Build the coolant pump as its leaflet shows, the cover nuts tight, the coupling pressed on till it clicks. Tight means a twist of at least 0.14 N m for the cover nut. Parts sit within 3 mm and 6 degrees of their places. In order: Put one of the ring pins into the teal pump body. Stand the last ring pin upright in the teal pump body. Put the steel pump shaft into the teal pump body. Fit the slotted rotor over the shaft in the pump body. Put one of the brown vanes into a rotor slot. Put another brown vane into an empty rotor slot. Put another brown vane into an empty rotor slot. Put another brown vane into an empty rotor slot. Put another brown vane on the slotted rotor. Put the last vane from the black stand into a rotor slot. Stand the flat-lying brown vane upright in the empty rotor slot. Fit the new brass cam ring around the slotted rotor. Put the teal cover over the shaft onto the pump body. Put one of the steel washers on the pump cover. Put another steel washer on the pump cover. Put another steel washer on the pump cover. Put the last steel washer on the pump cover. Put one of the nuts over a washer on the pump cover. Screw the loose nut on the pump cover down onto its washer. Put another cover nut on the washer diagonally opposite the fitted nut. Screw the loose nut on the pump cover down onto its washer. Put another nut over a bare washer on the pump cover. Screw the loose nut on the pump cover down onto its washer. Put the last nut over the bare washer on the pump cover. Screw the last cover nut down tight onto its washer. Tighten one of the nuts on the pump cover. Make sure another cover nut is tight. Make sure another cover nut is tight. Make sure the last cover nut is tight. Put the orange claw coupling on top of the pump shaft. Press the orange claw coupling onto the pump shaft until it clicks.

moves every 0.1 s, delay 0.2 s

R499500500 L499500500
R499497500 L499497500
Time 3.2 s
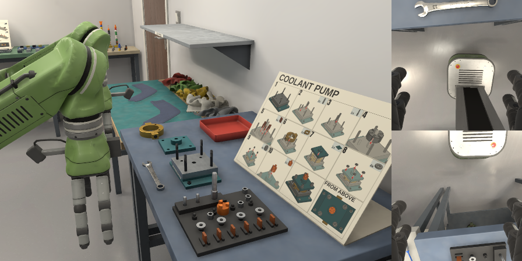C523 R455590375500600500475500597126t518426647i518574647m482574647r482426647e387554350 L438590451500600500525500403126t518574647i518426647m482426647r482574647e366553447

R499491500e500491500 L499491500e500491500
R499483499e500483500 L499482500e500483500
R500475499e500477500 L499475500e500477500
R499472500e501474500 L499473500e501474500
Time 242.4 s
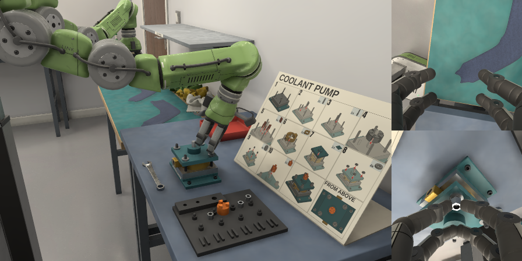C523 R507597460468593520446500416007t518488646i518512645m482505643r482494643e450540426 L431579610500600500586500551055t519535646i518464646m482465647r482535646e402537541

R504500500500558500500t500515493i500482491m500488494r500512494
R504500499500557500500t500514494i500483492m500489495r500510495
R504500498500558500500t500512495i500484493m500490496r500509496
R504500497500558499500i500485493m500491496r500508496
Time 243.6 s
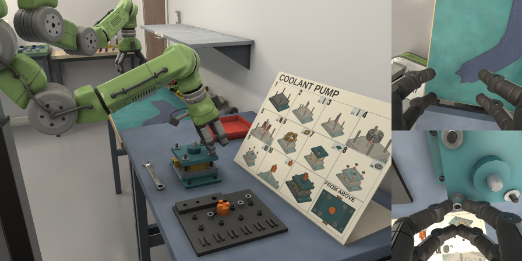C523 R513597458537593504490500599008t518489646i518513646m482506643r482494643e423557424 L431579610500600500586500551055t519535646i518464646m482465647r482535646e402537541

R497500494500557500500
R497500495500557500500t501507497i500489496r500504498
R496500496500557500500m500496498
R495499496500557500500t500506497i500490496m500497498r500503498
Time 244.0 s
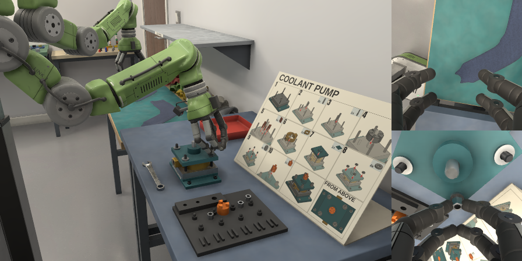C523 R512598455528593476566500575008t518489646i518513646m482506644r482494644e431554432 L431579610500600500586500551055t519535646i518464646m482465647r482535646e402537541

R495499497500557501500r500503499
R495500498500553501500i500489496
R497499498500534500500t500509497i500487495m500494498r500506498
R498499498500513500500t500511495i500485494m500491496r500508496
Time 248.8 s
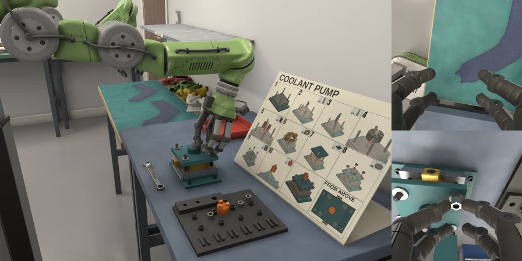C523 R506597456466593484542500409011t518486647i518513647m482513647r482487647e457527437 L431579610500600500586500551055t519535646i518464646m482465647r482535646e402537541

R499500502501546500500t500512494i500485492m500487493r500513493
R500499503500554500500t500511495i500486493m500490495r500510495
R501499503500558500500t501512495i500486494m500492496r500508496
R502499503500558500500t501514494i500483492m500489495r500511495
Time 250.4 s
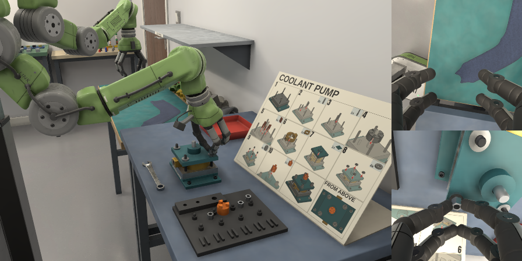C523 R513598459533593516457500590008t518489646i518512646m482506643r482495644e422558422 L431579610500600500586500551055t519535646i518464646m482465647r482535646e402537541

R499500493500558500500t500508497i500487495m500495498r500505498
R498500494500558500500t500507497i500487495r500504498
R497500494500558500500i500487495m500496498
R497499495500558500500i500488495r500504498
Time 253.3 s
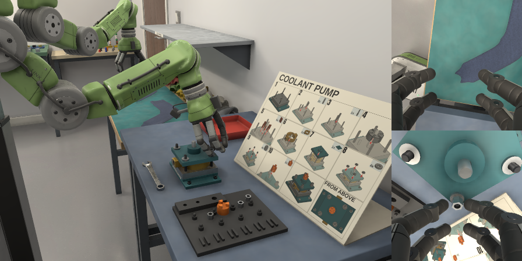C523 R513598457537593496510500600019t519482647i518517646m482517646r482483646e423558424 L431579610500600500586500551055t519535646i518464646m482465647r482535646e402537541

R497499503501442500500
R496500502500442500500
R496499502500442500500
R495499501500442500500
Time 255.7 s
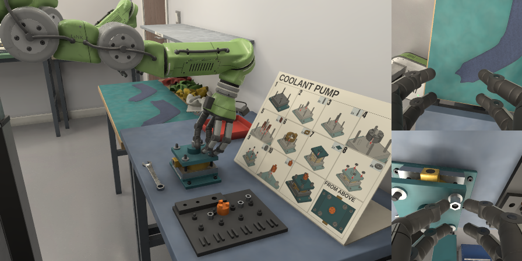C523 R507598456467593483546500411013t519486647i518515646m482515646r482485646e457526437 L431579610500600500586500551055t519535646i518464646m482465647r482535646e402537541

R498500501500535499500t500509495i500490495m500490495r500510495
R499500502500546500500t500512495i500487493m500488494r500512494
R500499503501553500500t500513494i500486493m500488494r500512494
R501499503501557500500t500514494i500482492m500488494r500512494
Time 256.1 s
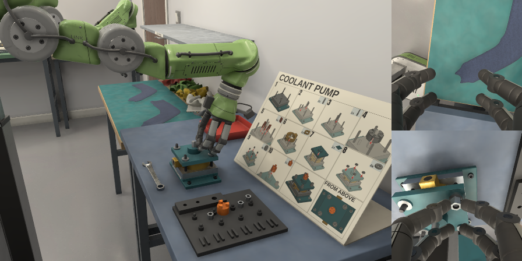C523 R506598458463593497507500400009t518487646i518512646m482507644r482493644e457531433 L431579610500600500586500551055t519535646i518464646m482465647r482535646e402537541

R501499502500558500500t500515493i500481490m500487493r500513493
R502499502500558500500t500516493i500480490m500486493r500514493
R503499501500558500500i500481491m500487494r500513494
R504499500500558500500
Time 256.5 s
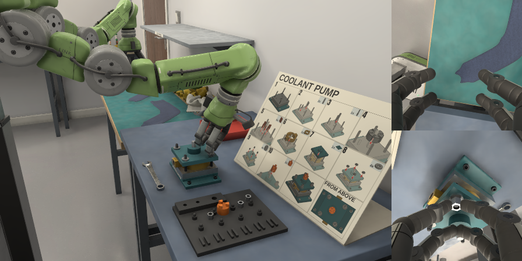C523 R507598460472593525433500426008t518488646i518511645m482505643r482494643e448543425 L431579610500600500586500551055t519535646i518464646m482465647r482535646e402537541

R504499500500558500500
R504499498500558499500t500514494i500482492m500489495r500511495
R504499497500559499500t500513494i500483492m500490495r500510495
R504500497500558499500t501512495i500484493m500491496r500509496
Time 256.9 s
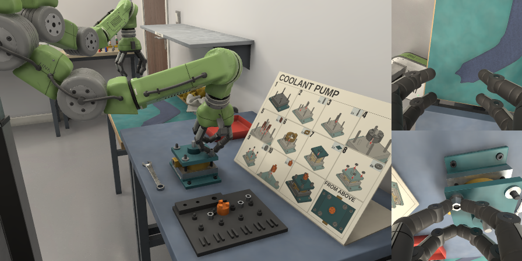C523 R510598462499593537400499499007t518489646i518512645m482505643r482494643e434553421 L431579610500600500586500551055t519535646i518464646m482465647r482535646e402537541

R504500496500558500500t501511496i500486494m500492497r500508497
R503499495500558500500t501510496m500493497r500507497
R502500494500558499500t500509496i500487494m500494497r500506497
R501500494500558499500t500507497i500488495m500495498r500505498
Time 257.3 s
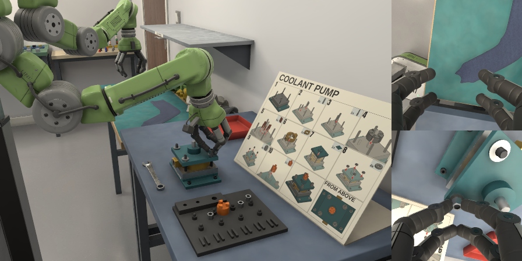C523 R512598460527593525433500574008t518489646i518513646m482506644r482494643e423557421 L431579610500600500586500551055t519535646i518464646m482465647r482535646e402537541

R500500494501558500500t500506497i500489496m500497498r500503498
R499500494501558500500t500505498i500490497m500497499r500503499
R499500494500558500500
R498500494499558500500t500506497i500488495
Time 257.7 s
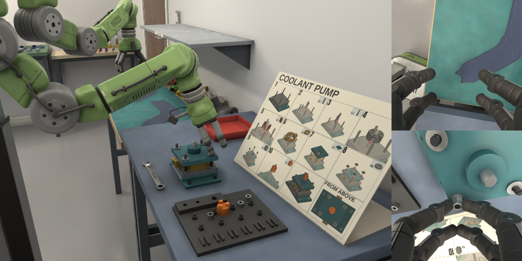C523 R513598457537593497509500600008t518489646i518513646m482506644r482493644e424557426 L431579610500600500586500551055t519535646i518464646m482465647r482535646e402537541

R497500495500557500500m500496498r500504498
R496500495500558500500i499489496
R496499496500558500500t500507497i499488496
R495499497500558500500t500510496i500486494m500493497r500507497
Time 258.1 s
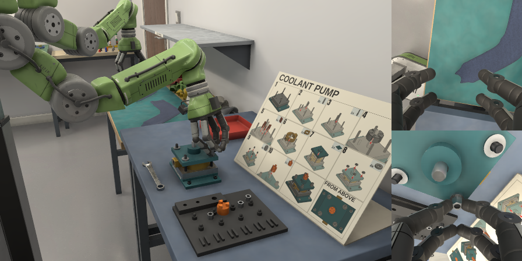C523 R512598455523593471579500561008t519488646i518513646m482506644r482493644e434552434 L431579610500600500586500551055t519535646i518464646m482465647r482535646e402537541

R495499497500554500500t500511496i500485494m500491496r500509496
R496499498500535501500t500512495
R498499498m500492496r500508496
Rt500511495i500487494
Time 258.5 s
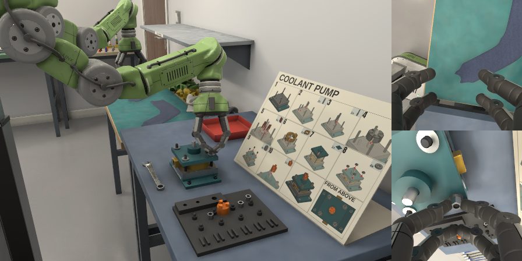C523 R509598454496593462599499488008t519488646i518512645m482506643r482494643e446545439 L431579610500600500586500551055t519535646i518464646m482465647r482535646e402537541

Ri500487495m500494497r500507497
Rt500508497i500491496m500495498r500505498
Rt500502499i500497499m500498499r500502499
R500499498501499500500t500499500i500500499m500501500r500499500
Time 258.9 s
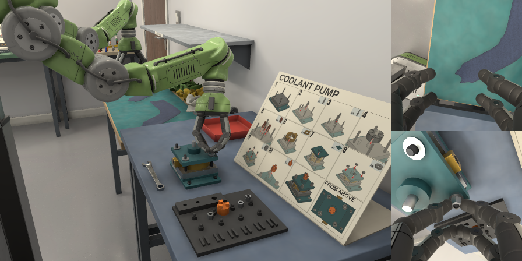C523 R509598454493593463598500483008t519488646i518512646m482506643r482494643e446545439 L431579610500600500586500551055t519535646i518464646m482465647r482535646e402537541

R500499498501493500500t500498500i500501500m500501500r500499500
R500500498500486500500t500498500i500502500m500502500r500498500
R501500498500475500500t500498500i500503500m500502500r500498500
R502500499500465500500t500498500i500503500m500503500r500497500
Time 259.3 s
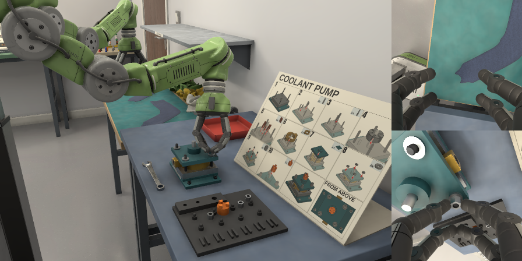C523 R510598454496593463599500489012t519485647i518513646m482507644r482492644e445546439 L431579610500600500586500551055t519535646i518464646m482465647r482535646e402537541

R502500500500454500500t500498500i500501500
R503499501500447500500i500501500m500505501r500495501
R503500502500443500500i500501501m500506502r500494502
R503500502501442499500
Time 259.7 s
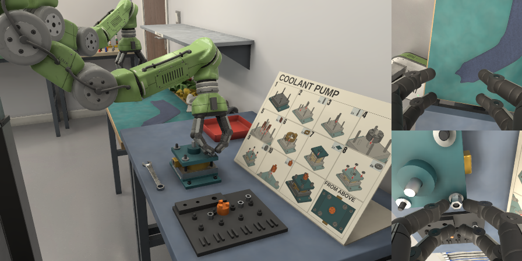C523 R511598454516593466590501543017t519483647i518516646m482510644r482490644e435552434 L431579610500600500586500551055t519535646i518464646m482465647r482535646e402537541

R502500503501442499500i500501501m500504502
R501499503500442500500i500501500m500503501r500498501
R500499504500442500500r500498501
R499500504501442500500
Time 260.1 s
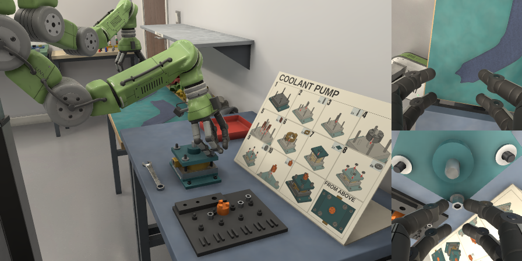C523 R513598457536593489529500596018t519483647i518517647m482516646r482484646e424557426 L431579610500600500586500551055t519535646i518464646m482465647r482535646e402537541

R498500503501442499500
R497499503500442499500
R496499503500442500500
R495499502500442500500
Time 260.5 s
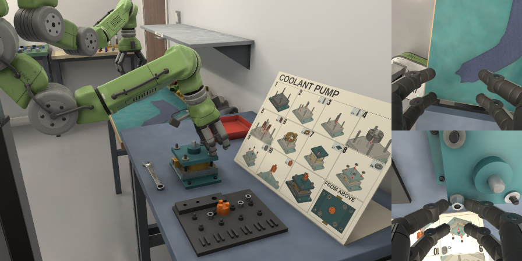C523 R513598459532593519448500586019t519483647i518518646m482517646r482483646e423557421 L431579610500600500586500551055t519535646i518464646m482465647r482535646e402537541

R495500501501442500500
R494500500500441500500
R495499499500441500500
R495498498500442500500
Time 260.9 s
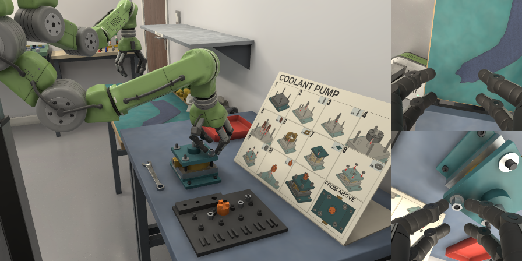C523 R510598461507593537402500519019t519483647i518518646m482517646r482483646e434553421 L431579610500600500586500551055t519535646i518464646m482465647r482535646e402537541

R495499497500442500500
R495499496500441500500
R495499495500441500500
R496498495500442500500
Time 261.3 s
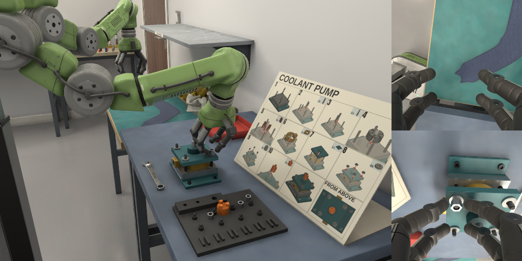C523 R508598460477593530420500440019t519483647i518518646m482517646r482483646e448543425 L431579610500600500586500551055t519535646i518464646m482465647r482535646e402537541

R497499495500442500500
R498499494500441499500
R499499494501441499500
R500499494500445500500
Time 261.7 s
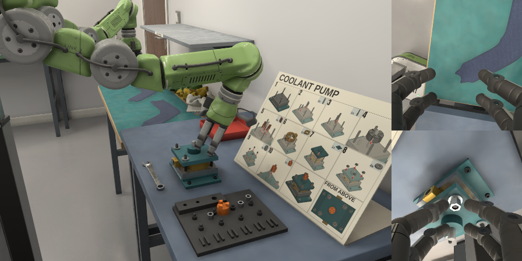C523 R506598458462593503491500400019t519483647i518518646m482517646r482483646e457531433 L431579610500600500586500551055t519535646i518464646m482465647r482535646e402537541

R500499496500465500500
R499499498500486500500
hold
hold
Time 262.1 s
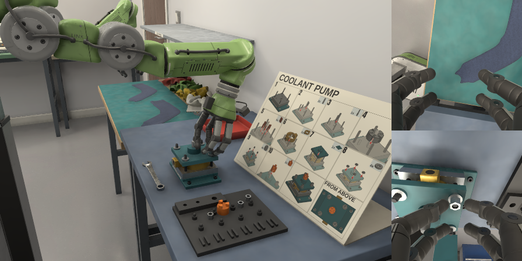C523 R507598456468593481551500414019t519483647i518518646m482517646r482483646e457527437 L431579610500600500586500551055t519535646i518464646m482465647r482535646e402537541

R500499499500502500500t500503500i500498500m500498500r500502500
R499499499500503500500t500505500i500496500m500496500r500505500
R498499499500508500500t500505500i500496500m500496500
R498500500500515500500t499500500i500496500m500495500r500504500
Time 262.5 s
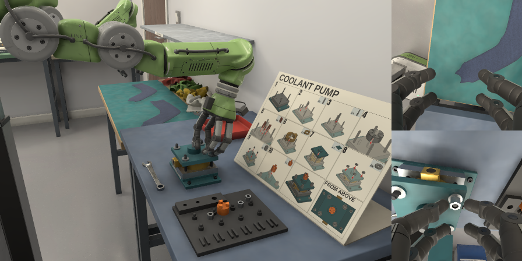C523 R507598456467593481551500414017t519484647i518517646m482517646r482483646e457527438 L431579610500600500586500551055t519535646i518464646m482465647r482535646e402537541

R499500500500526500500t500503499i500497499m500497499r500503499
R499500501500535500500t500508496i500490495m500490495r500510495
R499500502500546499500t500514494i500484492m500484492r500516492
R499500503500555499500t500515493i500483492m500485492r500516492
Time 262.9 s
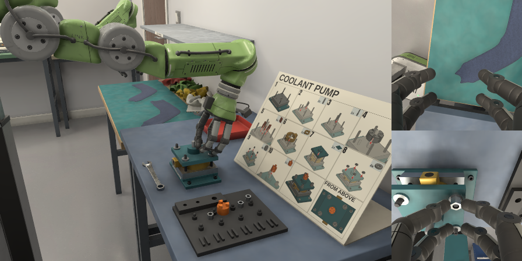C523 R506598457463593490525500403011t518486647i518513646m482512646r482488646e458529435 L431579610500600500586500551055t519535646i518464646m482465647r482535646e402537541

R501499503501560500500t500516493i500481491m500486493r500514493
R502499503501561500500m500486493r500514493
R503499502500561500500
R503499501500561500500
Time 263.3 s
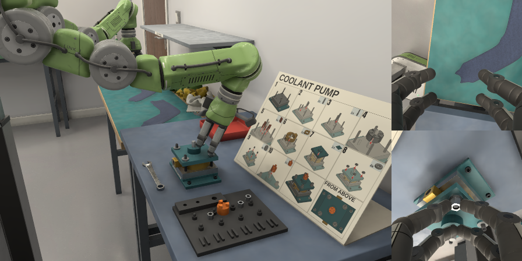C523 R507598460468593519450500414008t518488646i518511645m482506643r482495643e451541427 L431579610500600500586500551055t519535646i518464646m482465647r482535646e402537541

R504499500500561500500m500487494r500513493
R504499499500561500500
R504499498500561499500t501513493i500482491m500488494r500512494
R505500497500561499500
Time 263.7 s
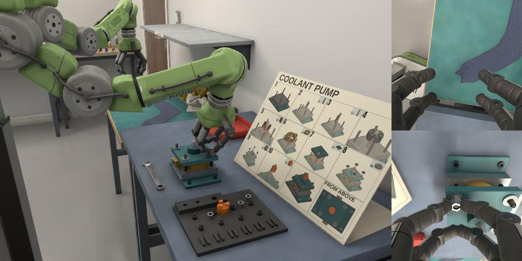C523 R509598461493593536401499483008t518488646i518511645m482506643r482495643e437552422 L431579610500600500586500551055t519535646i518464646m482465647r482535646e402537541

R504499496500561499500t501513494i500483492m500489495r500511495
R504499495500561499500i500482491m500489494r500511494
R503500494500561499500t500513494i500480490m500487493r500513493
R502500494500560499500
